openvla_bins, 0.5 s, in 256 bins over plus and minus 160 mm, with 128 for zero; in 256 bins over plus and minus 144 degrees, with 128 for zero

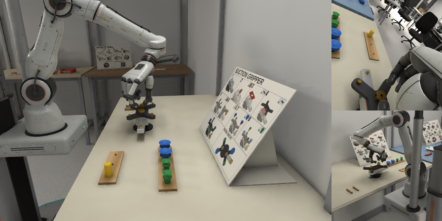R -107 -14 981, -4 97 22, -54 17 -83, 22, tips 23 35 154, 24 95 157, 9 62 106, -14 57 94, -31 56 84. Base. Camera 1253, -2 -95 -31

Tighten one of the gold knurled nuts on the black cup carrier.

128 144 132 128 128 128 35 129 131 128 128 128 128 128 128 128 128 127 128 129 128 128 128 128 128
